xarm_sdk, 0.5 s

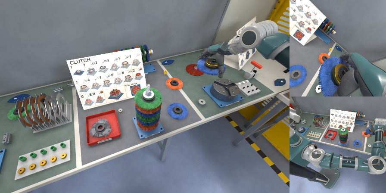R 629 -340 308, 4 -4 -100, 95 31 3, 96, tips 15 -21 119, 22 115 120, 4 113 122, -12 109 121, -28 102 103. Base. Head -3 49. Camera 133 -11 691, 66 -4 -75, -6 -100 0
arm.set_servo_cartesian([628.8, -340.5, 307.8, 178.5, 2.9, 108.2])
arm.set_gripper_position(850)
arm.move_thumb(14.7, -20.7, 118.6)
arm.move_index(21.6, 114.6, 119.6)
arm.move_middle(4.4, 113.5, 121.7)
arm.move_ring(-12.5, 109.2, 120.5)
arm.move_little(-28.1, 102.3, 103.4)
base.move(0.0, 0.0, 0.0)
head.move(-3.4, 48.6)

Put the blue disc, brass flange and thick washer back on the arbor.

arm.set_servo_cartesian([580.8, -207.8, 353.9, 178.4, 3.3, 108.1])
arm.move_thumb(11.7, -12.2, 120.9)
arm.move_index(20.0, 100.2, 124.4)
arm.move_middle(4.3, 107.3, 123.3)
arm.move_ring(-11.5, 104.0, 122.2)
arm.move_little(-28.5, 103.7, 102.5)
